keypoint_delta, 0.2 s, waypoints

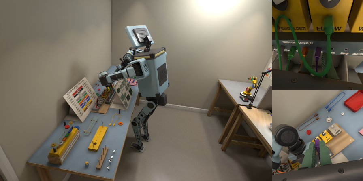R -183 711 1692, -61 74 29, 55 14 82, 11. L -214 927 1590, 48 85 -23, 43 0 90, 21. Base. Camera 995, 4 49 87, 100 -8 0

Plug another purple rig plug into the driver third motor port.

R500501500506501509494498491 L496494501 B500500500
